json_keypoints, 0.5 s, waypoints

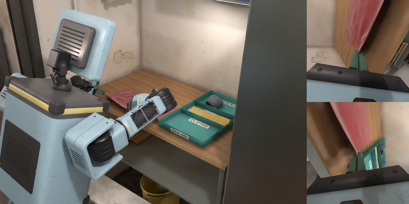R 628 7 54, 83 8 -55, 56 0 83, 2. L 629 434 54, 83 -8 -55, -56 0 -83, 2. Base. Camera -540 -1016 969, 66 58 -47, 66 -75 0
{"right": {"points": [528.8, -2.5, 120.1, 622.1, 6.9, 44.4, 634.3, 7.0, 62.7]}, "left": {"points": [530.1, 444.1, 120.7, 623.4, 434.4, 45.0, 635.6, 434.4, 63.3]}, "base": [0.0, 0.0, 0.000]}

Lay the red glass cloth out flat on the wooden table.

{"right": {"points": [514.8, -2.6, 103.5, 609.1, 7.3, 29.2, 620.3, 7.2, 46.2]}, "left": {"points": [516.7, 444.6, 103.1, 610.9, 434.7, 28.8, 622.0, 434.7, 45.4]}, "base": [0.0, 0.6, 0.000]}
